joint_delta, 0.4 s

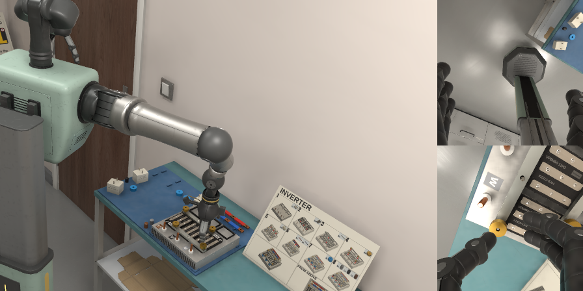R joints 67 107 -107 118 -52 -12 91, 218 -535 122, -1 0 -100, 100 9 -1, 31, tips 0 -25 145, 23 23 147, 0 24 147, -23 102 129. L joints 150 37 -120 113 -84 46 -114, 437 209 547, 0 0 -100, 0 -100 0, 126, tips 0 76 145, 23 -74 147, 0 -74 147, -23 -74 147. Torso joints 923. Base. Camera -1084 -877 1239, 84 22 -49, 33 -94 14

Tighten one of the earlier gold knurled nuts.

R486518487485530511443499t500500500i500500500m500500500r500499501 L500500500499500500499500 B500500500
